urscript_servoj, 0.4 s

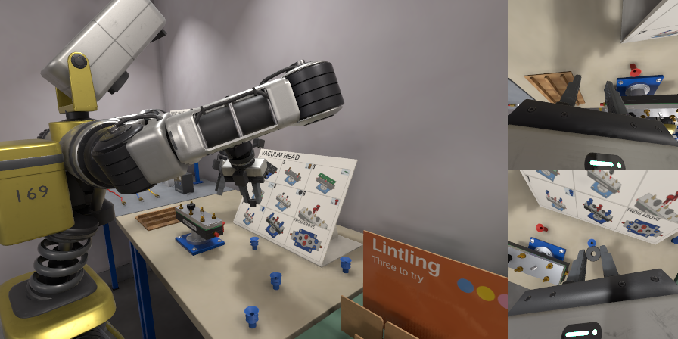R joints 115 46 -114 128 -101 63 63, 409 -125 168, 37 14 -92, 38 -93 1, 26. L joints 100 16 -116 59 113 -93 6, 516 162 121, -26 16 -95, -52 -86 0, 44. Torso joints 408. Base. Camera -137 -681 405, 70 69 -20, 70 -71 -5
servoj([2.0128, 0.8018, -1.9913, 2.2423, -1.7638, 1.1079, 1.0983]) # right
rq_move(195) # right
servoj([1.7432, 0.2824, -2.0234, 1.0267, 1.9715, -1.6308, 0.1125]) # left
rq_move(153) # left
set_torso([0.408])
set_base([0.000, 0.000, 0.0000])

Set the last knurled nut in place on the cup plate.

servoj([1.9866, 0.4219, -1.8813, 2.2464, -1.7901, 1.2101, 1.5449]) # right
rq_move(255) # right
servoj([1.6073, 0.1649, -1.9496, 0.5311, 2.1043, -1.7333, 0.5548]) # left
